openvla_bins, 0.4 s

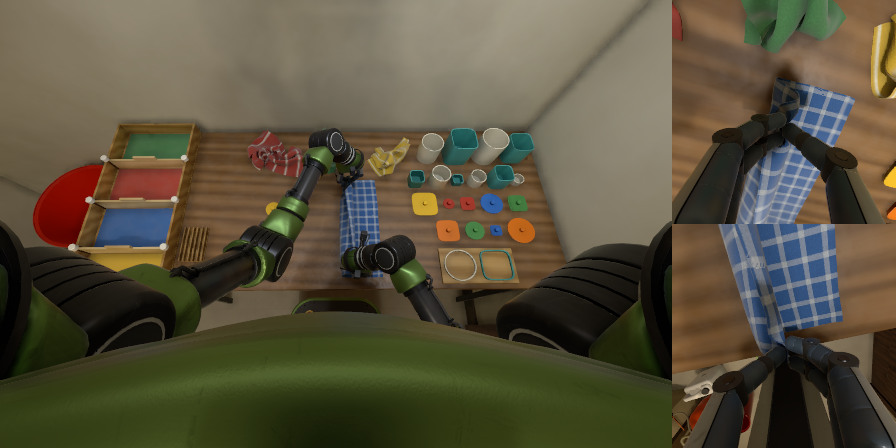R 59 139 815, 0 37 93, 99 13 -5, 0, tips 0 -6 147, 12 10 148, -12 11 148. L 44 -151 948, 0 36 93, 98 -18 7, 0, tips 0 7 146, 12 -7 147, -12 -7 147. Base. Head 0 69. Camera 905, 0 -36 -93

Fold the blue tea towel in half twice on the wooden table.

149 130 139 129 141 163 0 128 128 128 128 128 128 128 128 128 144 129 136 128 113 91 0 128 128 128 128 128 128 128 128 128 128 128 128 128 128
